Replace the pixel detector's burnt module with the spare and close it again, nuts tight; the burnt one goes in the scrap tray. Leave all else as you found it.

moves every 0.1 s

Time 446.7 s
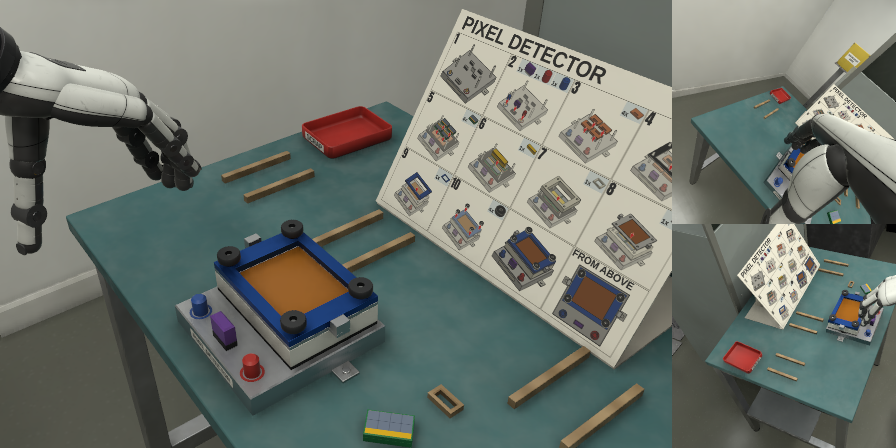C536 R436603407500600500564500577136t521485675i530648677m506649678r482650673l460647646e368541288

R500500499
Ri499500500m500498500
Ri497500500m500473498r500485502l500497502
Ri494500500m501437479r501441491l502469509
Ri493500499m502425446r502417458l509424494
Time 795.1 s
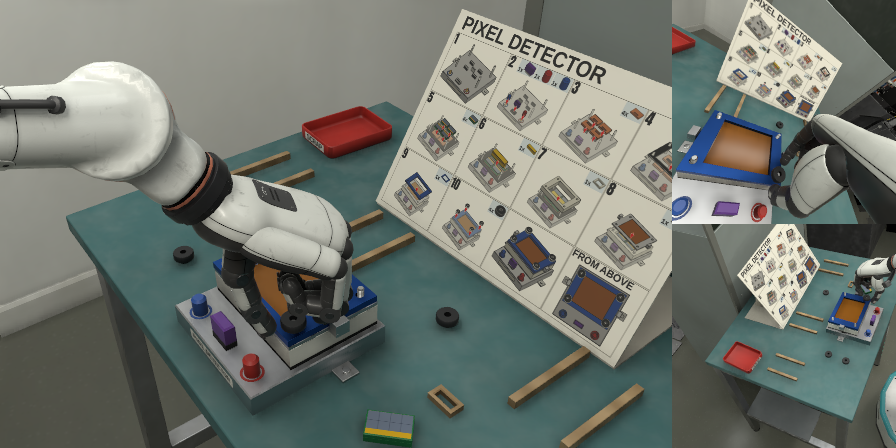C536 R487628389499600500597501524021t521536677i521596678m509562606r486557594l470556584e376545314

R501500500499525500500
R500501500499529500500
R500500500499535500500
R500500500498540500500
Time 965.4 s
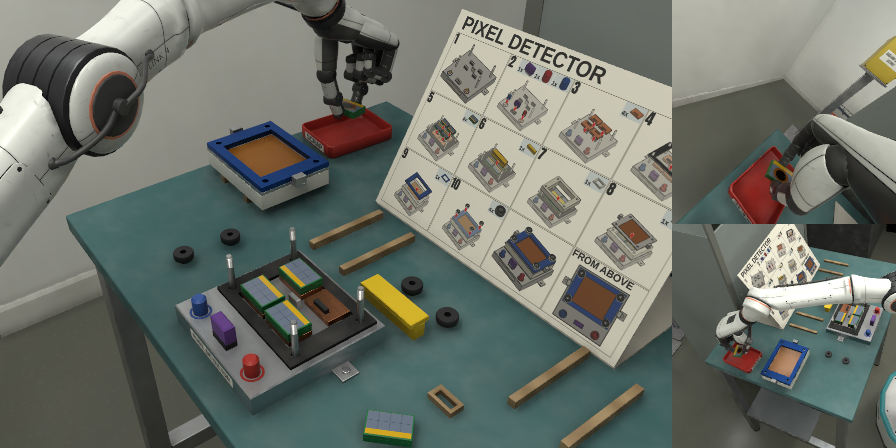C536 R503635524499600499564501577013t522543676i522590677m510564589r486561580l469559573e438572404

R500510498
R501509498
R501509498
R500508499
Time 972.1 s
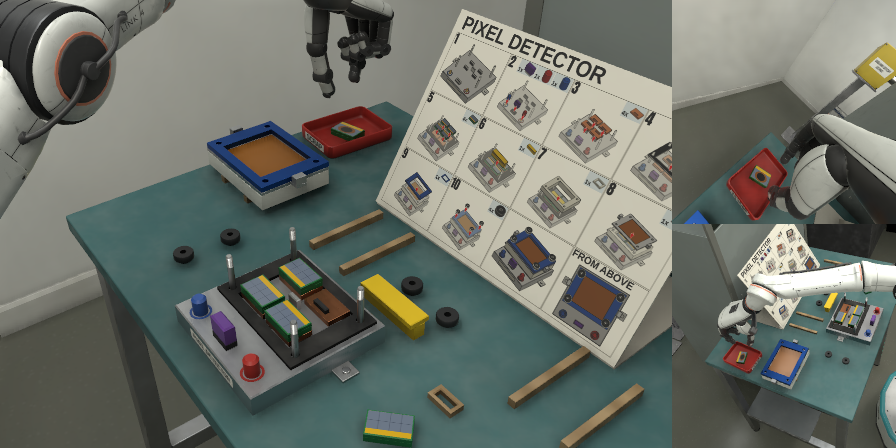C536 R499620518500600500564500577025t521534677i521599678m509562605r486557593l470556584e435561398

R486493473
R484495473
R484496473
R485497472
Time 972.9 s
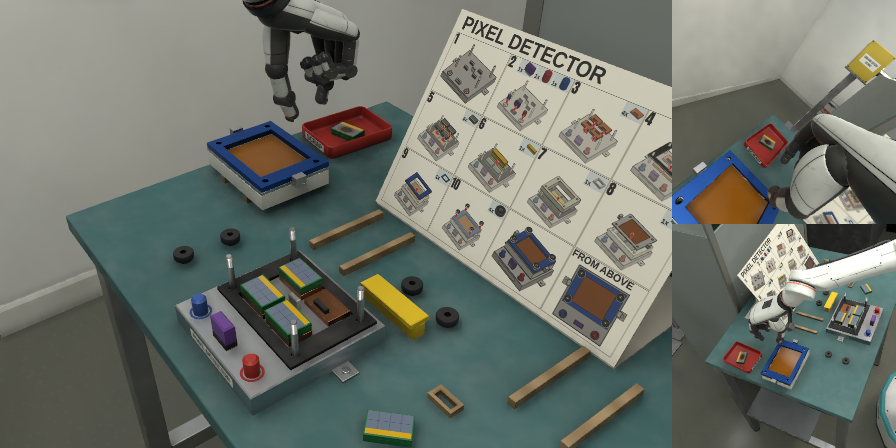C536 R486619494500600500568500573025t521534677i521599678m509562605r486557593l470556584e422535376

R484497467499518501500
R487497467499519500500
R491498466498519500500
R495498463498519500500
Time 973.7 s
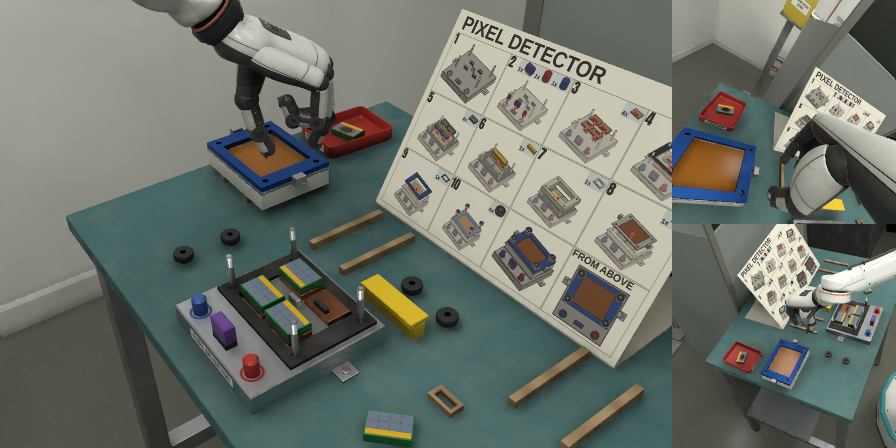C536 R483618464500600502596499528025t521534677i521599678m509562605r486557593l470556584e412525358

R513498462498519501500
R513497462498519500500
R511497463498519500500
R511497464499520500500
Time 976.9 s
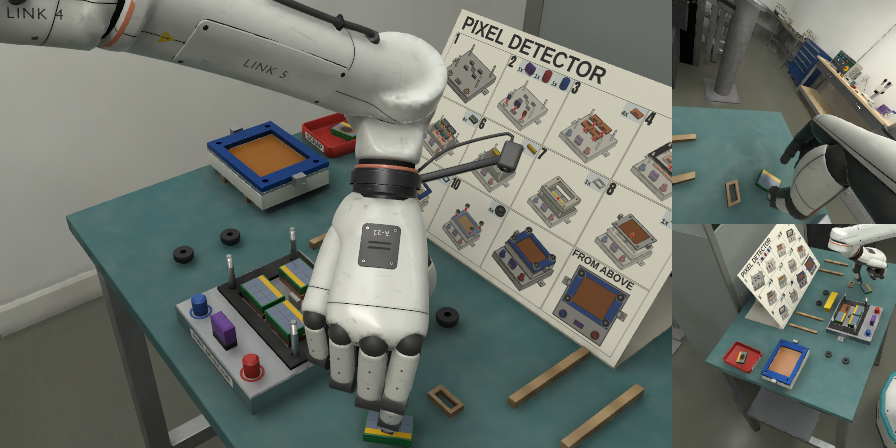C536 R513634368500600500483500401026t521533677i521599678m509562605r486557593l470556584e433529352

R498513500
R499511499
R500508499
R500504499
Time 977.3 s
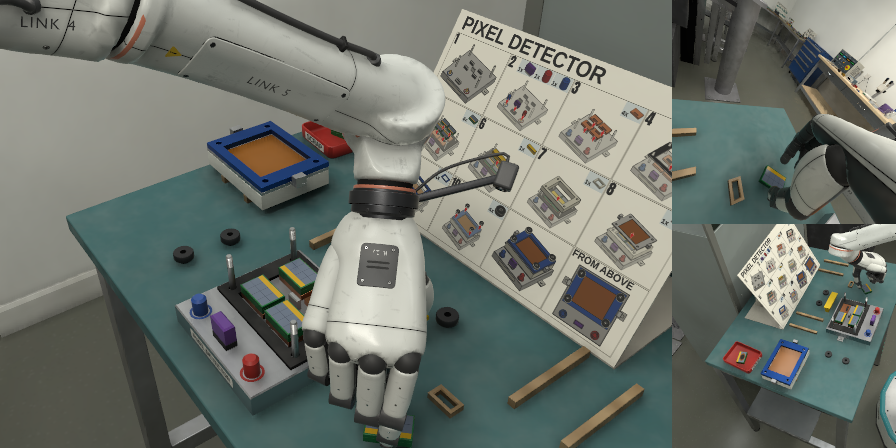C536 R513640368500600500483500401026t521533677i521599678m509562605r486557593l470556584e434530354

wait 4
R499499500
hold
R499500500
R499500500
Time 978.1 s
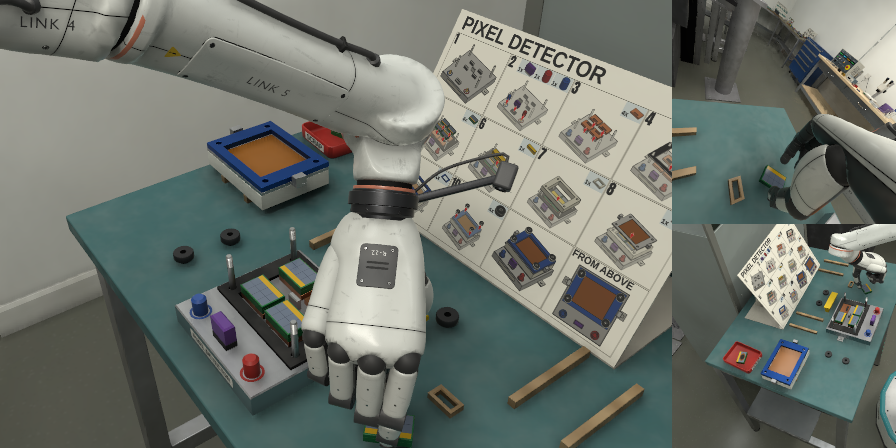C536 R512640368500600500483500401026t521533677i521599678m509562605r486557593l470556584e434530354

hold
hold
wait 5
R500501499t500501500
R500504499i500498500
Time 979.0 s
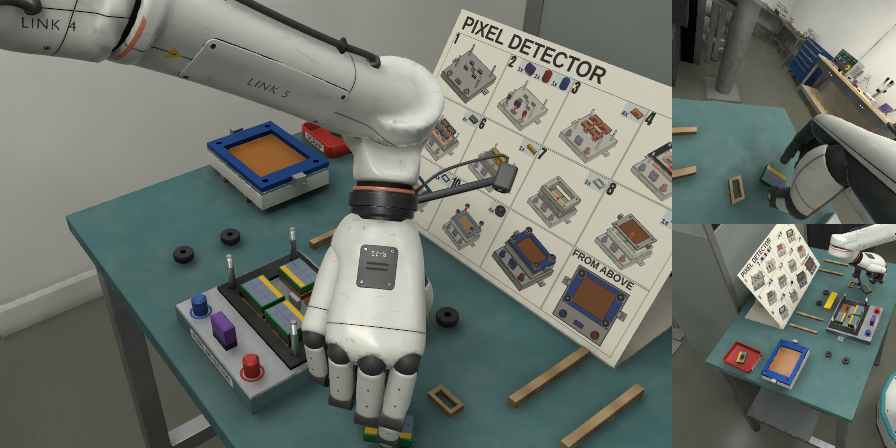C536 R513641368500600500483500401025t521534677i521599678m509562605r486557593l470556584e434530354

R500506499501500501500
R499507500
R500506500t500502500
R499504499
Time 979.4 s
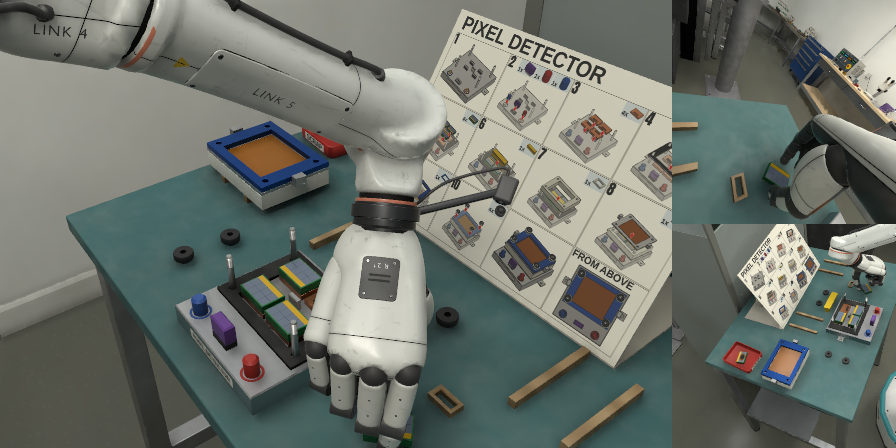C536 R513644369499600501483501401023t521535677i522598678m509562605r486557593l470556584e436530354

R499502499t500501500
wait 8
R499500499
hold
R499501500
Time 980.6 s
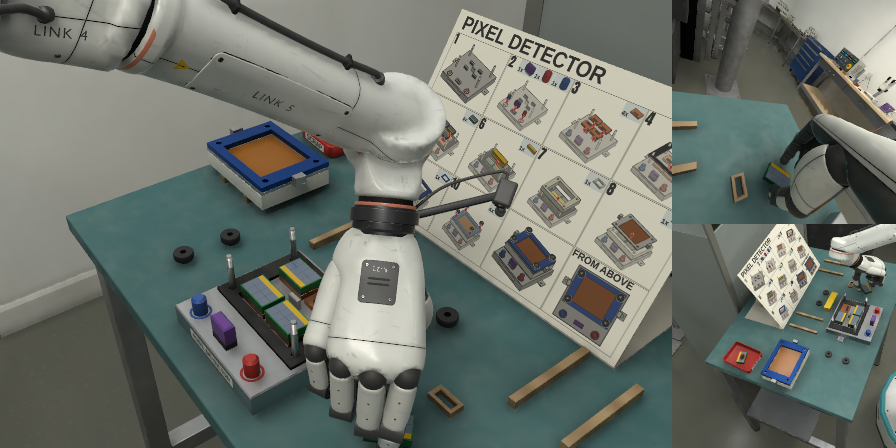C536 R512645368500600501483501401023t521536677i522598678m509562605r486557593l470556584e436530354

hold
R499501500
R500501500
R500501500
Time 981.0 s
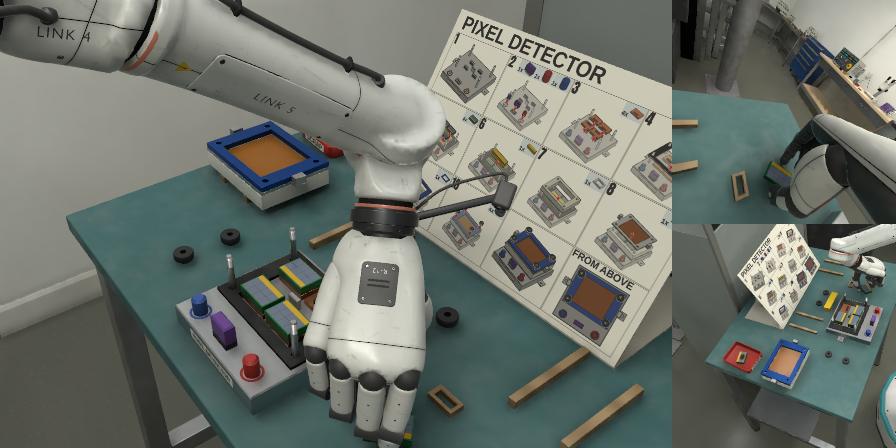C536 R513645369500600501483501401023t521536677i522598678m509562605r486557593l470556584e436531355

R499501500
hold
hold
R499501499i500499500
hold
R499499500i499499499
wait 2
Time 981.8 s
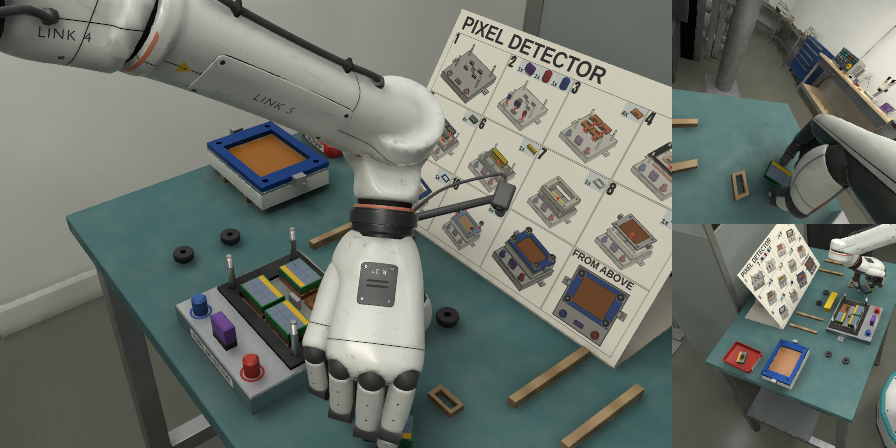C536 R512646369500600501483501401022t521536677i521597678m509562605r486557593l470556584e436531355

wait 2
Ri500500501
Rt500503500
R499500499i500499500
R499501498t500508499i501493499m500500497r500500498l500500498
Rt500510498i501489498m500499495r500500496l500500496
Rt501511497i502489497r500500496l501501496
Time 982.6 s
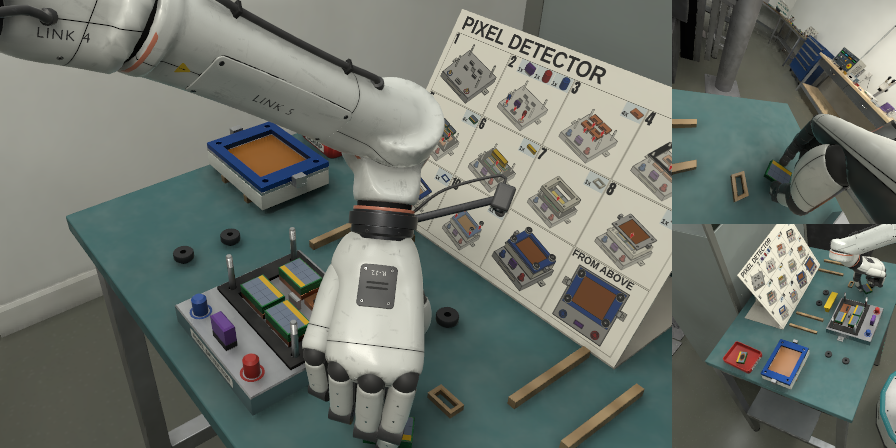C536 R512646368500600501483501401015t521542676i522594678m509562603r486558592l470556583e436531355

Rt501509498i501490498m500500495r500500496l501501496
Rt501509498i501491498m500500495r500500496l501501497
Rm500500496r500501496l500501497
Rm500500496r500501496l500501497
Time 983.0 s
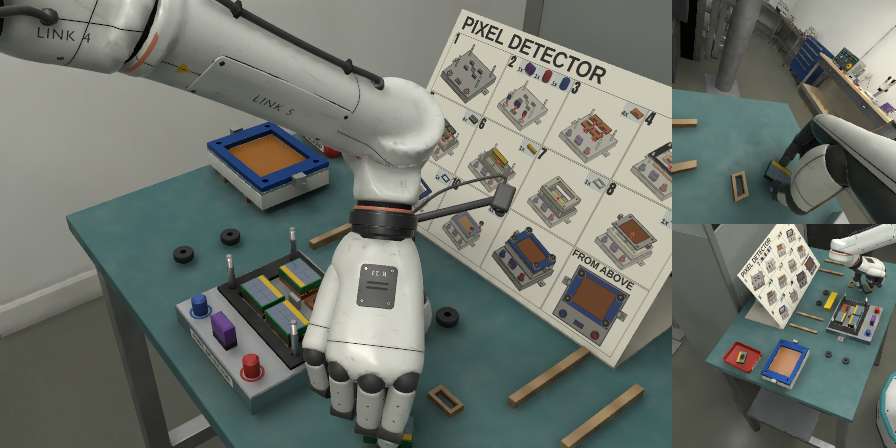C536 R512646368500600501483501401012t521543676i522591678m510562597r486558587l470557578e436531355

Rm500500496r500501496l500501497
Rm500500496r499501496l500501497
Rm500501496r499501497l500501497
hold
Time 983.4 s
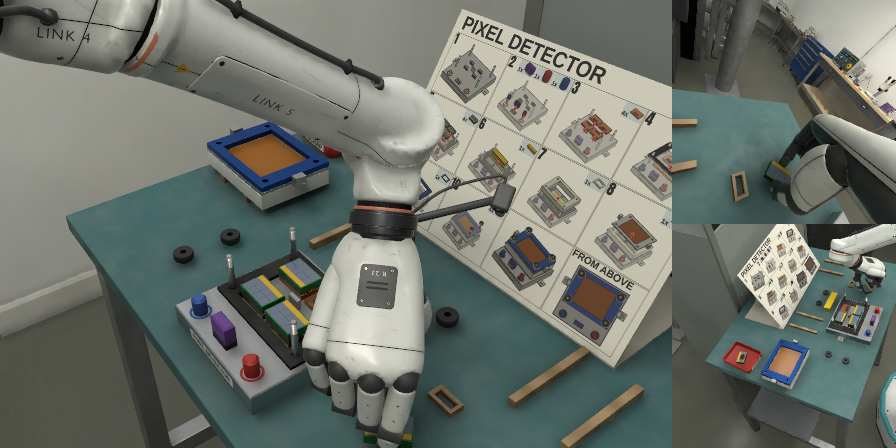C536 R512646368500600501483501401012t521543676i522591678m510562591r486559581l469559573e436531355

Rm499502498r500502498l500500499
hold
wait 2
R500499500
R500498500
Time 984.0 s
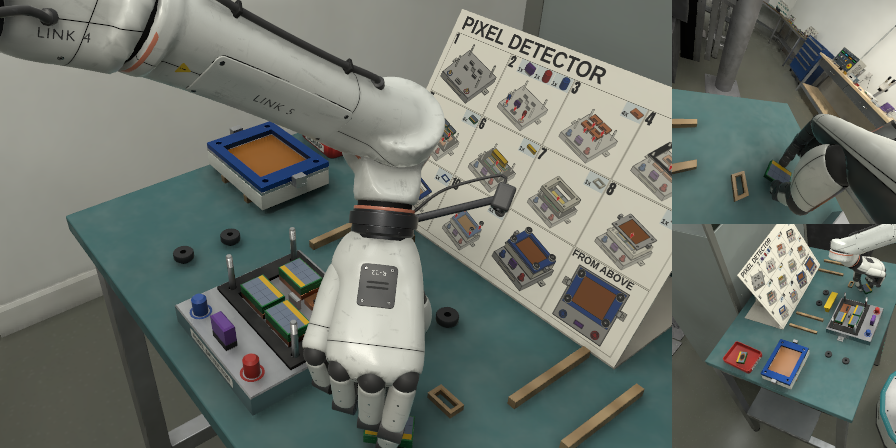C536 R512646369499600501483501401013t521543676i522591678m509564589r486561580l469559572e436531355

R500497500
R500493499
R500490499
R500489499
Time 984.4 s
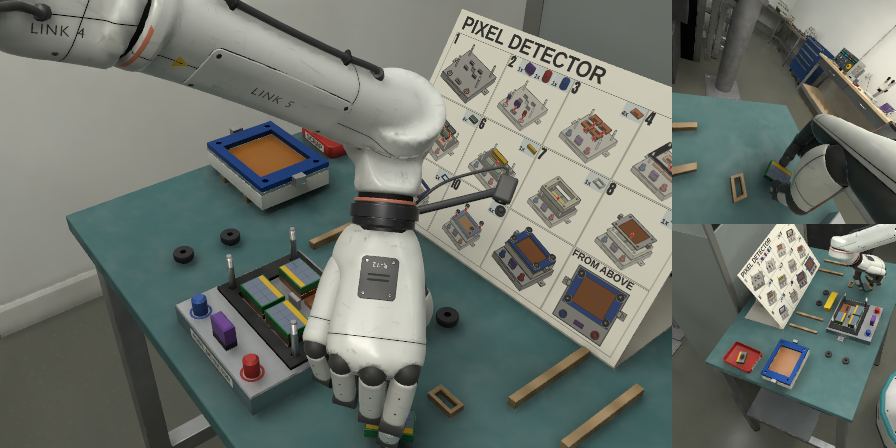C536 R512643368500600501483501401013t521543676i522591678m509564589r486561580l469559572e436530354

R500490499
hold
R500498500
hold
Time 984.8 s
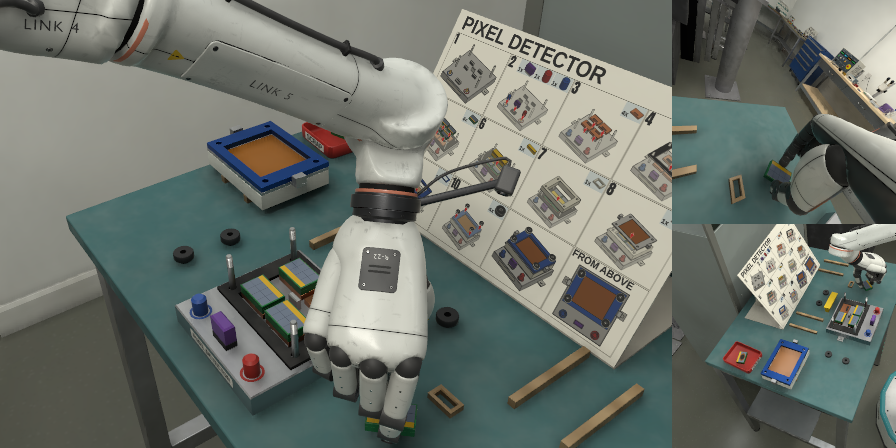C536 R513641369500600501483501401013t521543676i522591678m509564589r486561580l469559572e435530354

hold
R499495499
R499490499
R499487500
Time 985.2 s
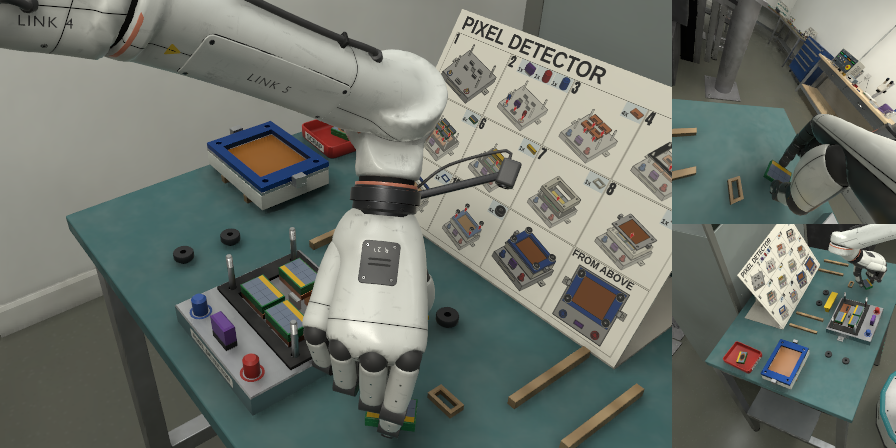C536 R513638368500600501483501401013t521543676i522591678m509564589r486561580l469559572e434529353

R499485500
R499484500
R499483500499501500500
R500480499499506500500
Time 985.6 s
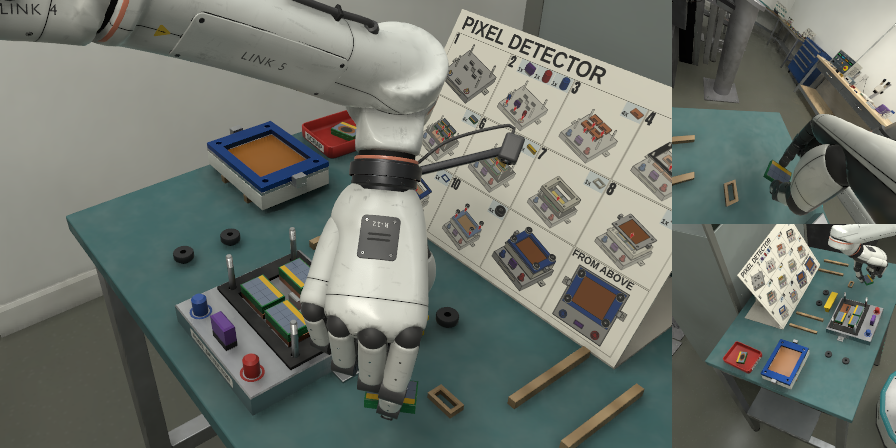C536 R512632369500600500483500401013t521543676i522591678m509564589r486561580l469559572e432528352

R500477500500510500500
R499477502500513500500
R497479506500513500500
R494485514500513500500
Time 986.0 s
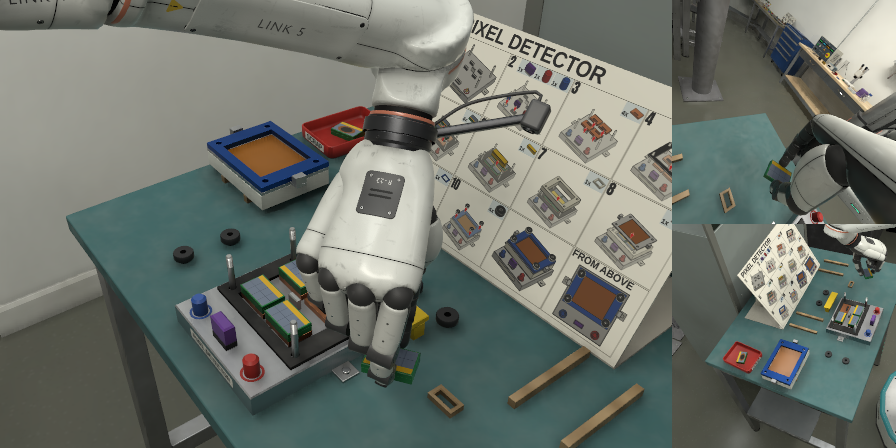C536 R512622371501600501464501407013t521543676i522591678m509564589r486561580l469559572e433529352

R490491521500513501500
R489497524500512501500
R488500525500512500500
R488501526500513500500
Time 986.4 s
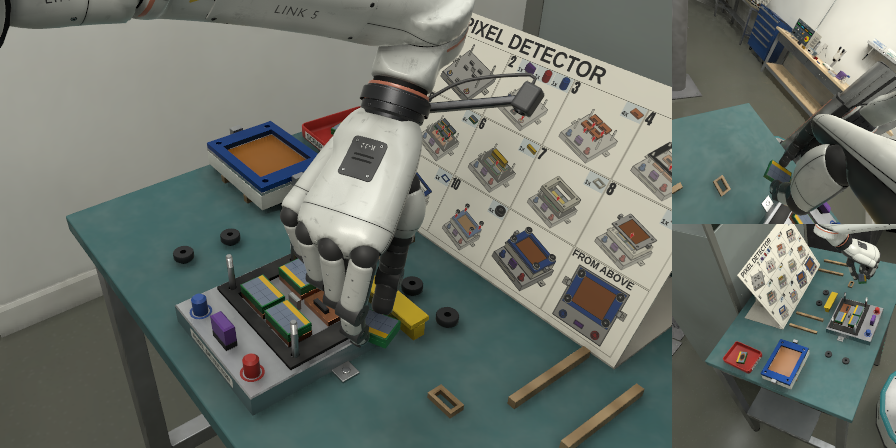C536 R507620382501600500447500415013t521543676i522591678m509564589r486561580l469559572e436531356

R488501525500513501500
R489501525501512501500
R489500525501512500500
R489499524501513500500
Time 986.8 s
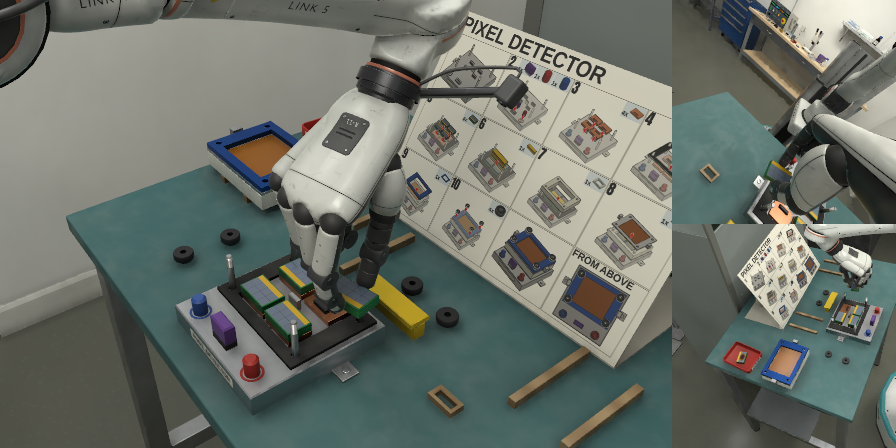C536 R503621391500600499433500426013t521543676i522591678m509564589r486561580l469559572e439534361

R489498523501513500500
R489498521501512500500
R489500521501511500500
R491505519501507500500
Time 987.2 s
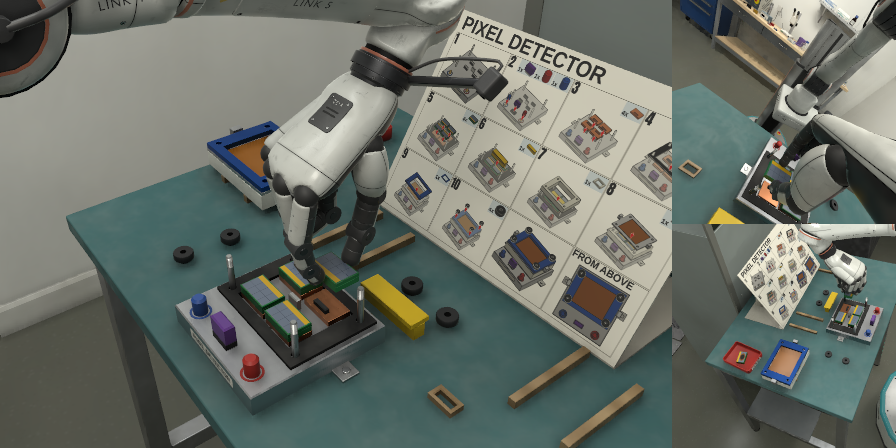C536 R497621403501600499420500440013t521543676i522591678m509564589r486561580l469559572e441537364

R493510516
R495514510
R496516505
R498516501
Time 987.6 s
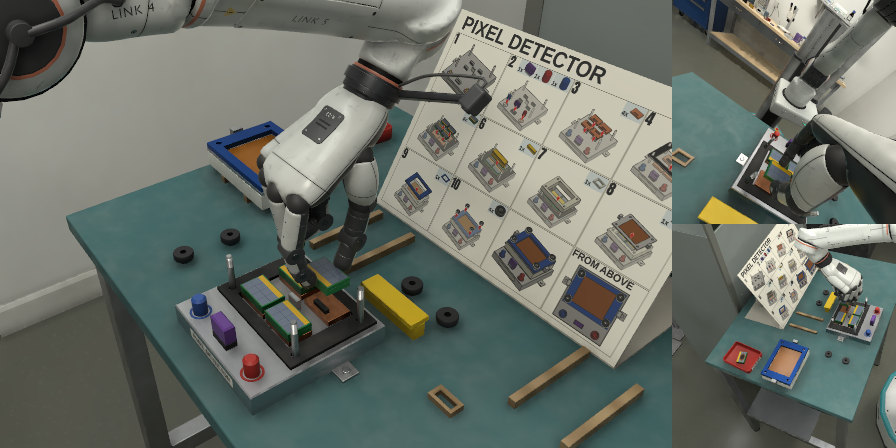C536 R496626407500600499419500441013t521543676i522591678m509564589r486561580l469559572e442539367

R500514499
R500512499
R500509499501500500500
R499504499t502510498i501491498
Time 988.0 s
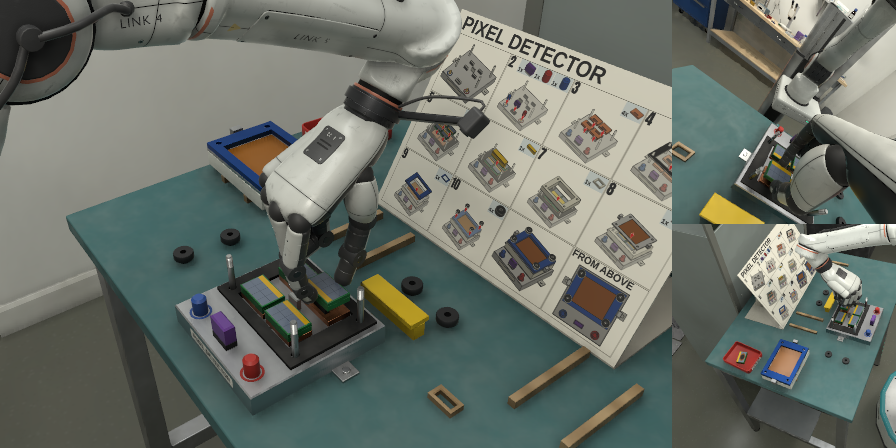C536 R496632407500600500419500441013t521543676i522591678m509564589r486561580l469559572e443540368

hold
hold
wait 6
R500500500
R500501500500499500500
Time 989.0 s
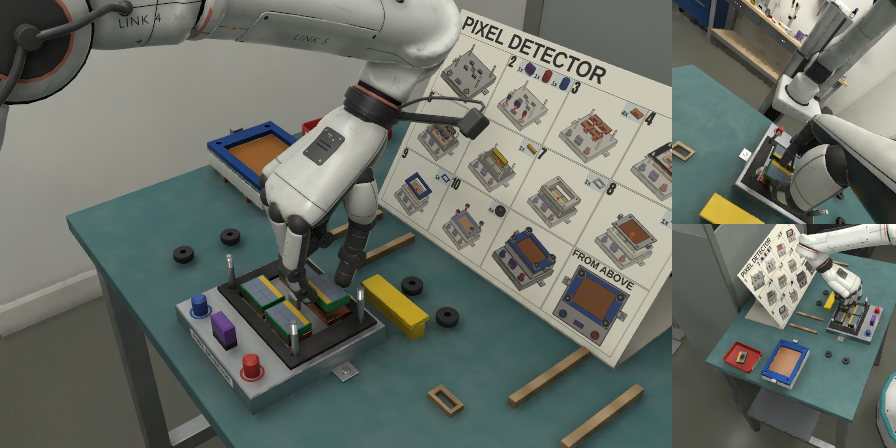C536 R496633407500600500419500441013t522544676i522592678m509564589r486561580l469559572e443540368

R500501500t500509498
R500501501500499500500
R500501501
R500502500500499500500t500510497i501489497
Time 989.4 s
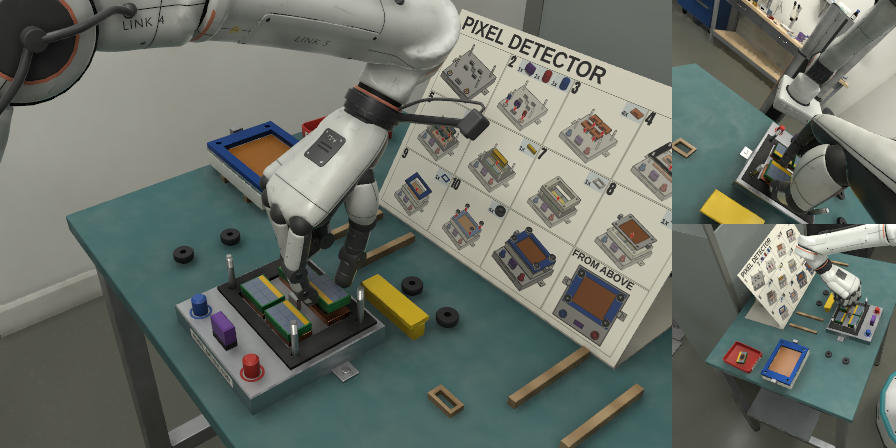C536 R496634408500600500420500440013t522544676i522591678m509564589r486561580l469559572e444540369

R500501500
R499501500501499500500
hold
hold
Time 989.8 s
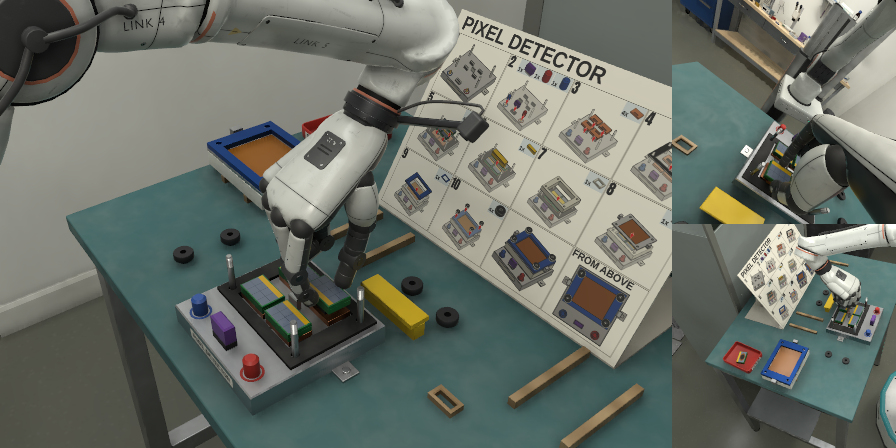C536 R496634408500600500421500439013t521544676i521591678m509564589r486561580l469559572e444540369

hold
R500500499
hold
R500501498
R499501498
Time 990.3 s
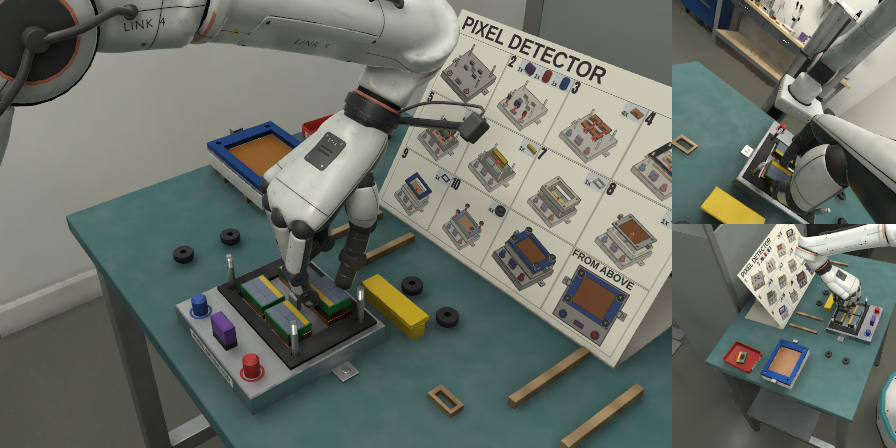C536 R496635408500600501421500439013t521544676i521591678m509564589r486561580l469559572e444540369

hold
hold
R500500500
R500501500
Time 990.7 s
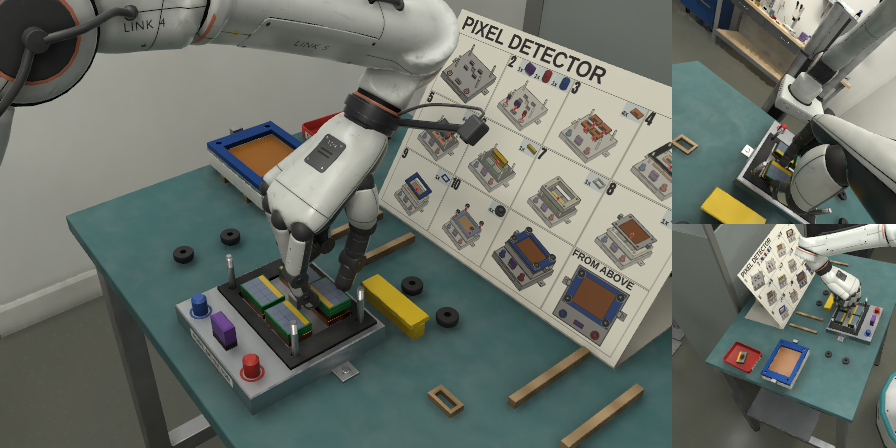C536 R496635408500600501421500439013t521544676i521591677m509564589r486561580l469559572e444540369

R499501499
R499500499
R499500499
R499501499
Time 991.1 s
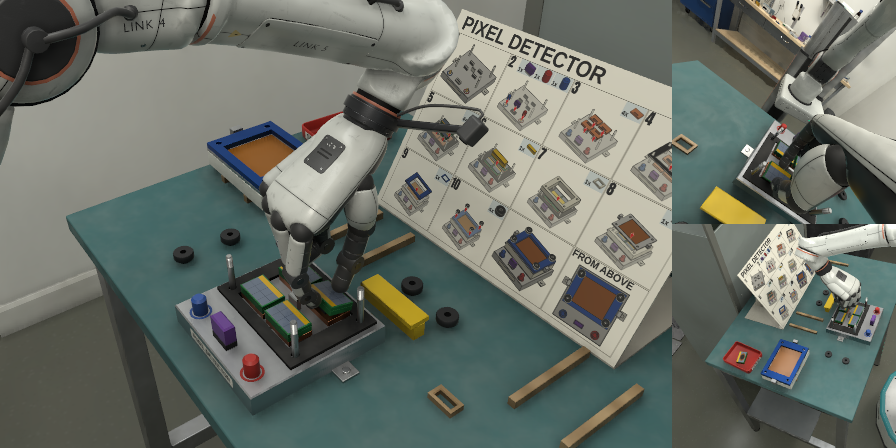C536 R496635408500600501421501439005t522549675i522587676m509564589r486561580l469559572e444540369

R499500499i501493499
hold
hold
Rt501506499i501493498
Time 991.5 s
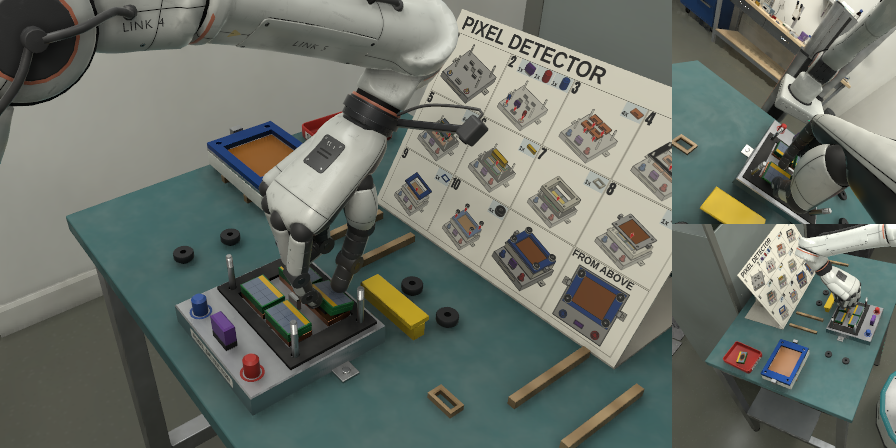C536 R496635408500600501421501439005t522549675i522587677m509564589r486561580l469559572e444540369

hold
hold
R499499499
Rt501507498
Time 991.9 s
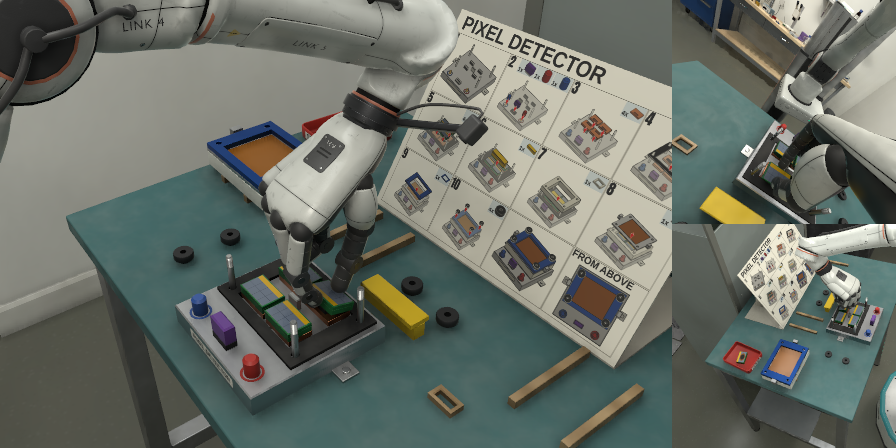C536 R496635408500600501421501439005t522549675i522586677m509564589r486561580l469559572e443540369

hold
hold
Rt500505499i500495499
Rt500501500i500499500
Rt500499500i500501500
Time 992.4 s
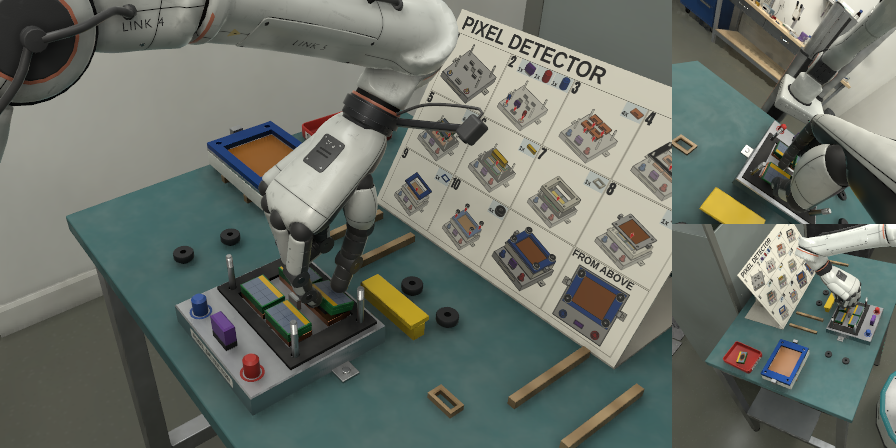C536 R496635408500600501421500439005t522549675i522586677m509564589r486561580l469559572e443540369

Rt500498500i500501500
Rt500497500i500502500
Rt500497500i500503500
R500500499t500497500i500501500
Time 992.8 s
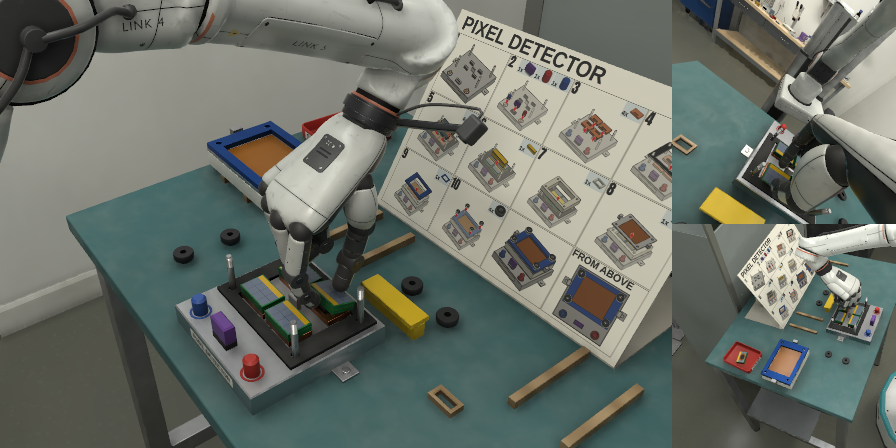C536 R496635408500600501421500439009t522546675i522589677m509564589r486561580l469559572e443540369

hold
hold
R501499500t501499500
R502499500
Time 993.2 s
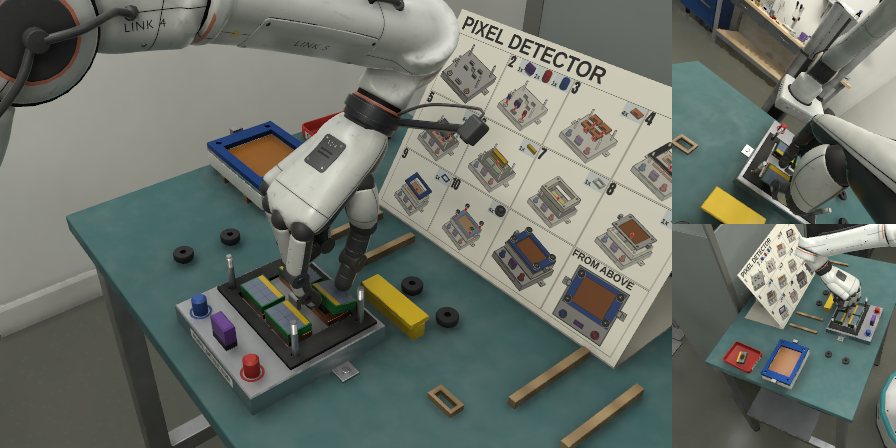C536 R496635408500600501421500439011t522544675i522589677m509564589r486561580l469559572e444541369

hold
Rt499497501i499502501m500497505r500500504l501498505
Rt499496501i499503501m500499505r500498505l500498504
Ri499503500m500499510r500495506l501497505
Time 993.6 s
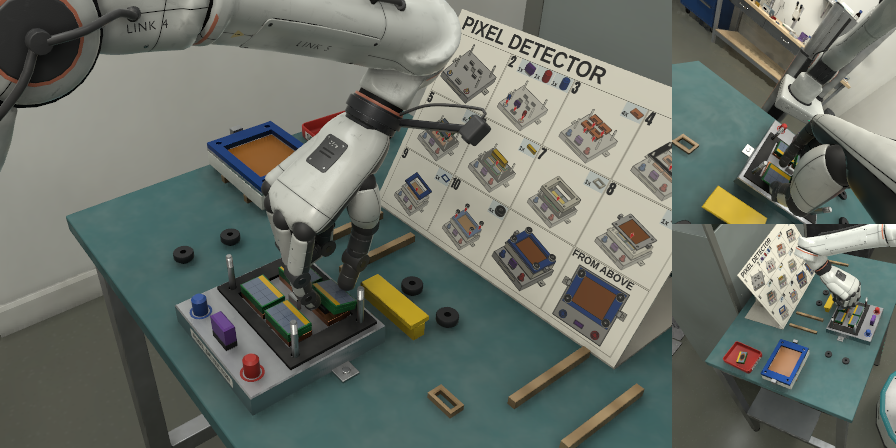C536 R496635408500600501421500439014t522542676i522592678m509562593r486560583l469557576e444541369

Rm500500508r500497506l501499506
Rt500499500i500501500m500500504r500498505l501499505
Rm500500503l500500505
Rm500500503r500500503
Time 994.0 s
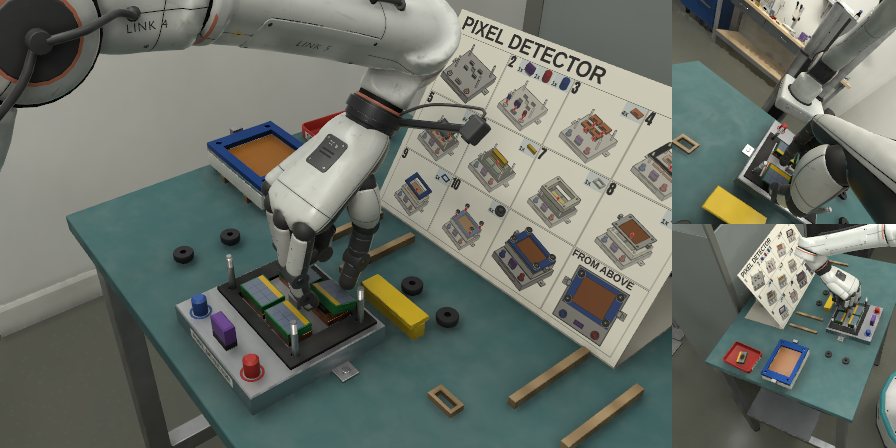C536 R496635408500600501421500439017t521540676i522594678m509561601r486556590l469555583e444541369

Rm500500503
R501499500t500499501m500500503r500501502l501500501
R503499500m500500503r500501502
R503500501m500501503
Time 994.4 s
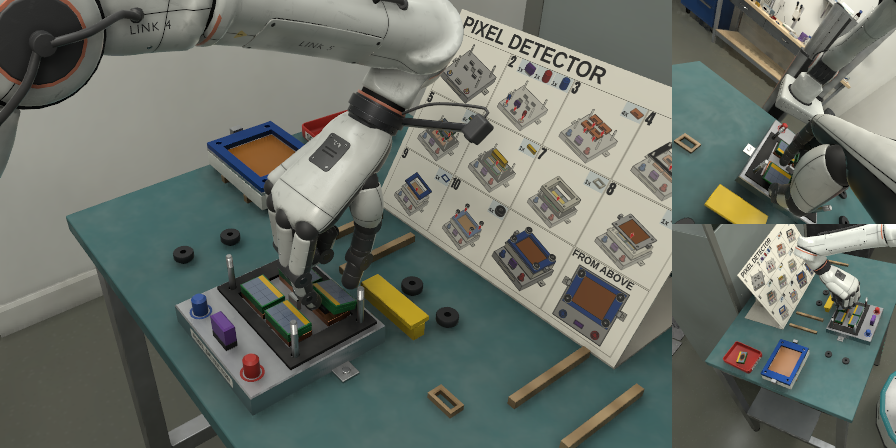C536 R497635408500600501421500439017t521539677i522594678m509561604r486557593l470555585e444541369

R502500501
hold
R501499500
R501500500
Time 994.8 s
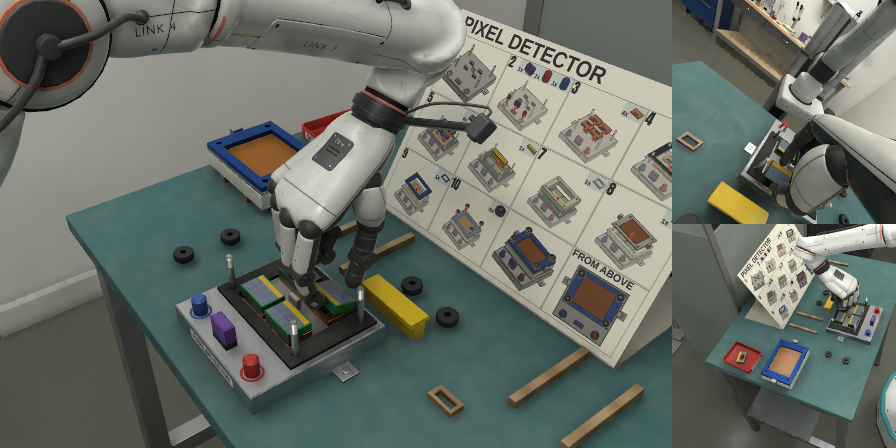C536 R498635409500600501421500439018t521539677i522594678m509562606r486557593l470555585e445542370

R500501499
R499501499
hold
R499501499
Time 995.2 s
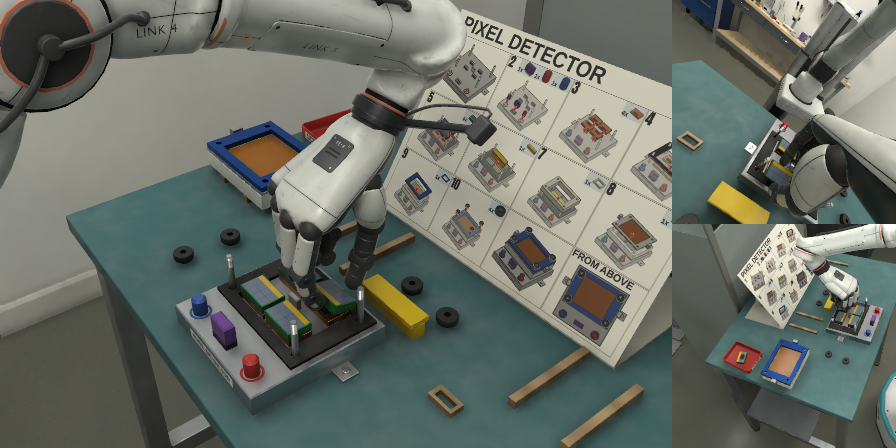C536 R498636409500600501421500439018t521539677i522594678m509562606r486557593l470555585e445542370

R500502499
hold
R500501499
R500501499
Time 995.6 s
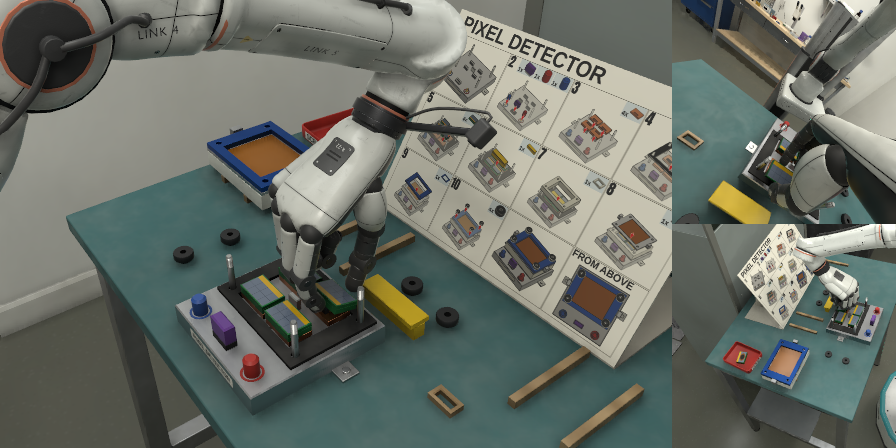C536 R498637409500600501421500439018t521539677i522594678m509562606r486557593l470555585e446542370

R500501500
Ri499499500
R500499499
hold
hold
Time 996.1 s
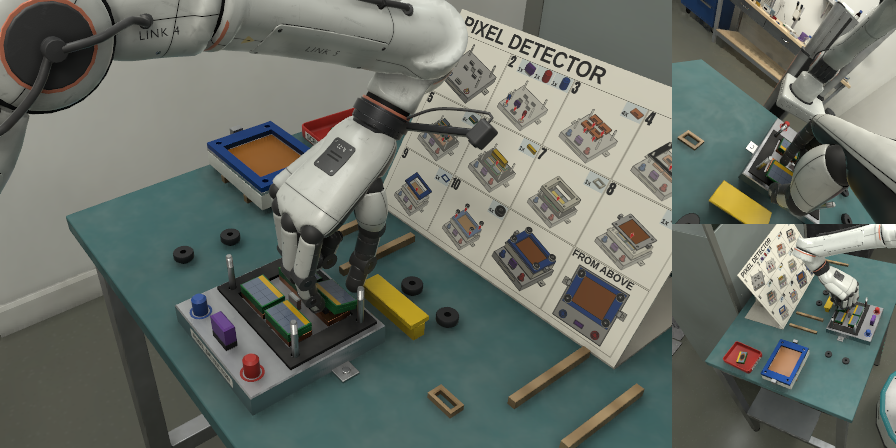C536 R498637409500600500421500439018t521539677i521595678m509562606r486557593l470555585e446543370

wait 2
Ri500498500
hold
R499500499
R498501499i500498499
hold
R499501499
hold
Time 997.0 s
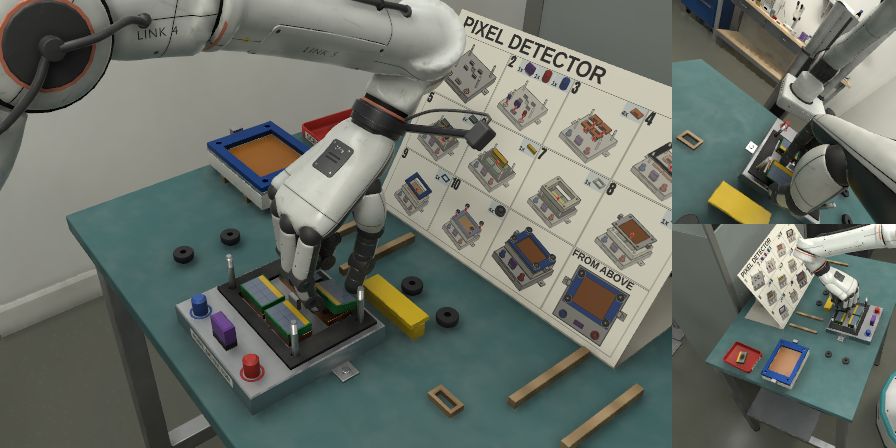C536 R498637408500600501421500439018t521539677i521593678m509562606r486557593l470555585e446542370

R499500498
hold
R499501498
hold
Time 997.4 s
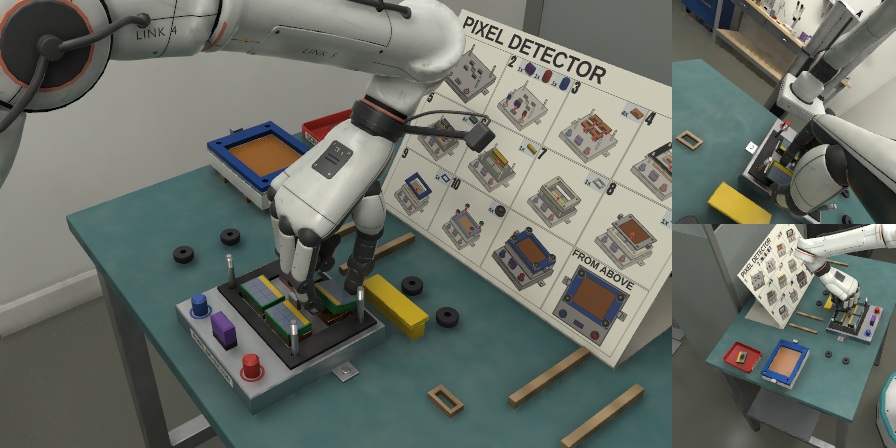C536 R498637408500600501421500439018t521539677i521593678m509562606r486557593l470555585e445542370

R499500498i500500501
hold
R498499499t500500499
R499499500
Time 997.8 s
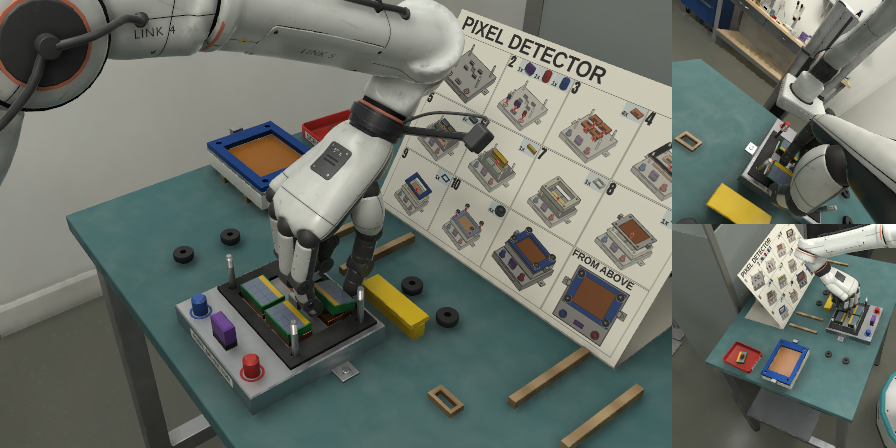C536 R497637408500600501421500439018t521539677i521594679m509562606r486557593l470555585e445542370

hold
R499500499
Ri500500499
hold
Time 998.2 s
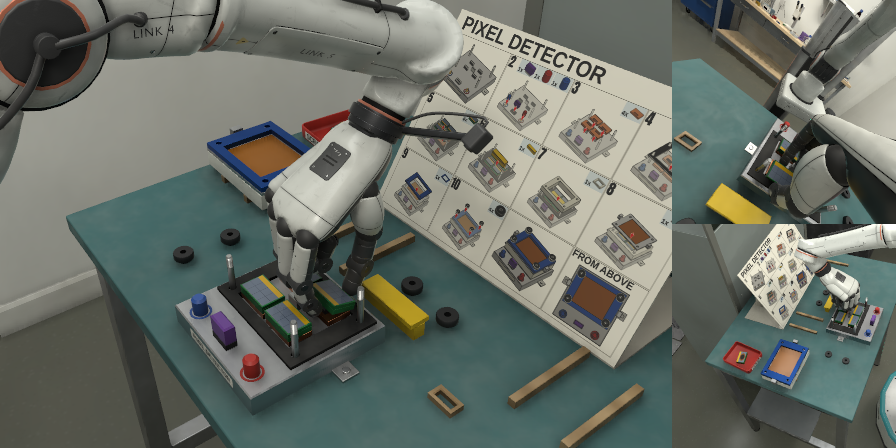C536 R497638408500600501421500439018t521538676i521594678m509562606r486557593l470555585e445542370

hold
R499499499
hold
R499499499
R498499499
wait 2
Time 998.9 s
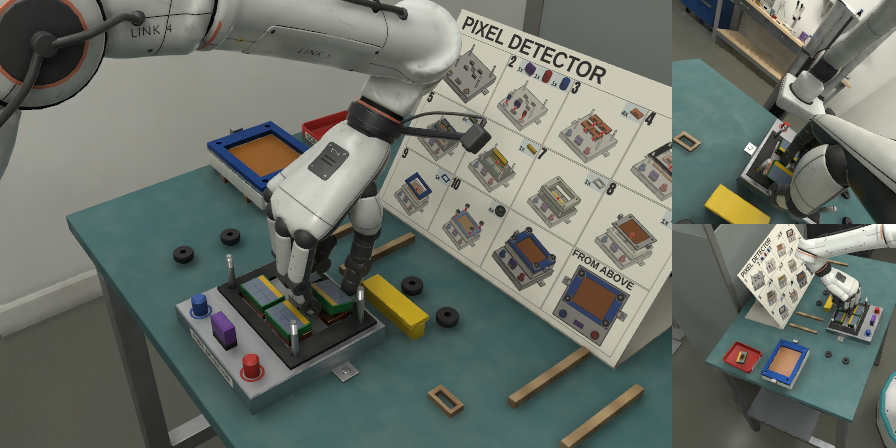C536 R497637408500600501421500439018t521538676i522594678m509562606r486557593l470555585e445541369

R499500498
hold
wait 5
R499498499
hold
